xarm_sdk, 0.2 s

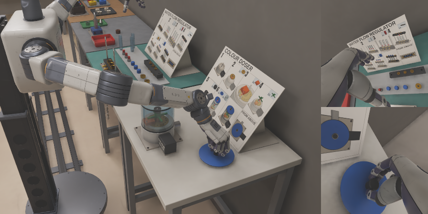R 680 -441 29, 0 0 -100, 70 -71 0, 20, tips 16 28 124, 24 63 125, 6 63 125, -10 40 65, -22 39 59. L 478 277 384, 0 0 -100, -86 -52 0, 96, tips 15 12 123, 21 -106 124, 4 -106 125, -13 -107 122, -28 -104 102. Base. Camera 289 -1259 809, 17 82 -55, 98 -21 0
right.set_servo_cartesian([679.9, -441.1, 28.9, -180.0, 0.1, 44.7])
right.set_gripper_position(174)
right.move_thumb(15.6, 28.3, 124.3)
right.move_index(23.8, 62.9, 125.1)
right.move_middle(6.2, 63.0, 125.1)
right.move_ring(-10.2, 40.2, 65.1)
right.move_little(-21.5, 39.4, 58.9)
left.set_servo_cartesian([478.3, 277.3, 383.9, 179.9, 0.0, -58.9])
left.set_gripper_position(850)
left.move_thumb(15.1, 12.0, 123.1)
left.move_index(21.1, -105.7, 124.2)
left.move_middle(4.0, -106.2, 125.3)
left.move_ring(-12.5, -106.9, 121.6)
left.move_little(-28.1, -104.4, 102.2)
base.move(0.0, 0.0, 0.0)

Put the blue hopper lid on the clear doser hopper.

right.set_servo_cartesian([679.9, -441.2, 32.2, -180.0, 0.1, 44.7])
right.set_gripper_position(34)
right.move_thumb(17.5, 49.2, 117.3)
right.move_index(21.8, 52.4, 122.2)
right.move_middle(6.2, 53.6, 121.1)
right.move_ring(-10.2, 39.9, 62.3)
right.move_little(-20.4, 39.9, 56.1)
left.set_servo_cartesian([478.5, 277.2, 383.8, 179.9, 0.0, -58.9])
base.move(0.0, 0.1, 0.0)
